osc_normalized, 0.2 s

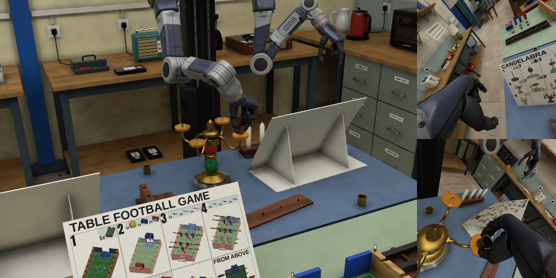R 495 -92 236, 0 0 -100, -43 90 0, 22, tips 15 26 125, 24 63 126, 7 63 126, -10 40 66, -21 39 59. L 303 401 367, 1 0 -100, -88 -47 0, 43, tips 15 -7 124, 15 -87 126, 6 -44 74, -10 -40 66, -21 -39 60. Base. Camera 1809 -740 811, -85 34 -39, 38 92 -3

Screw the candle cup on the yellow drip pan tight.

[0.000, 0.000, 0.000, 0.000, 0.000, 0.000, 0.88, 0.009, 0.070, -0.024, -0.009, -0.030, -0.014, -0.004, -0.030, -0.011, 0.000, 0.000, -0.010, -0.001, 0.000, -0.007, 0.000, 0.000, 0.000, 0.000, 0.000, 0.000, 0.11, 0.000, 0.000, 0.000, 0.000, 0.000, 0.000, 0.000, 0.000, 0.000, 0.000, 0.000, 0.000, 0.000, 0.000, 0.000, 0.000, 0.000, 0.000]
